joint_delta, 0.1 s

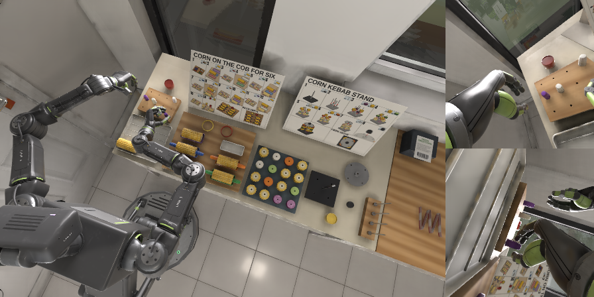R joints 69 5 -98 82 -2 -72 23, 595 48 61, 74 -50 -45, 55 83 0, 26, tips 15 27 124, 24 67 125, 6 68 125, -10 40 66, -21 39 60. L joints 81 40 -83 79 58 -61 46, 646 230 119, 1 -2 -100, -100 -2 -1, 26, tips 14 -26 125, 24 -68 125, 6 -67 125, -10 -40 66, -21 -39 60. Torso joints 353. Base. Camera 241 -380 1159, 25 9 -96, 33 -94 0

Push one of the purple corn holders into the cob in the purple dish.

R494499498496494503504492t500504500i500495500m500495500r500500500l500500500 L500500500500500500500501t500500500i500500500m500500499r500500500l500500500 B500500500
